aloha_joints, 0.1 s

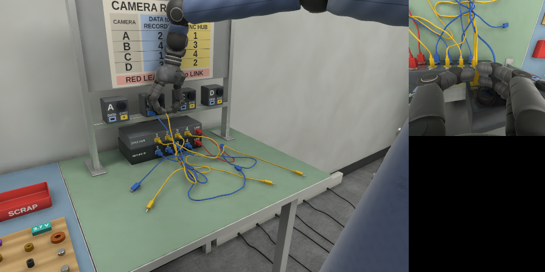R joints 101 19 -108 68 -70 26 49, 949 -47 996, -4 26 -97, -4 96 26, 3, tips 0 -15 159, 15 8 160, -15 13 161. Torso joints 706. Base. Camera 63 336 1296, 78 -50 -38, -53 -85 2
[1.762, 0.339, -1.879, 1.191, -1.221, 0.450, 0.862, 0.02, 0.000, -0.015, 0.159, 0.015, 0.008, 0.160, -0.015, 0.013, 0.161, 0.706, 0.000, 0.000, 0.000]

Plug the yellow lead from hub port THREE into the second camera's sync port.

[1.762, 0.336, -1.880, 1.183, -1.230, 0.460, 0.867, 0.00, 0.000, -0.013, 0.156, 0.015, 0.010, 0.158, -0.015, 0.012, 0.158, 0.706, 0.000, 0.000, 0.000]
